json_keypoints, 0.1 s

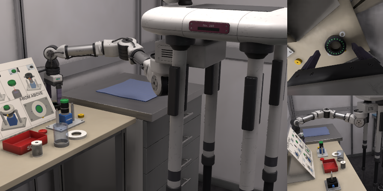R 864 -11 52, -1 2 -100, 93 -37 -1, 102. Base. Camera -526 1405 644, 51 -81 -29, -85 -53 0
{"arm": {"points": [865.1, -12.9, 171.9, 807.6, 11.8, 52.6, 921.2, -34.0, 51.2]}, "base": [0.0, 0.0, 0.000]}

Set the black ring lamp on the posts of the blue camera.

{"arm": {"points": [865.1, -12.9, 166.9, 810.4, 10.6, 47.6, 918.4, -32.8, 46.3]}}
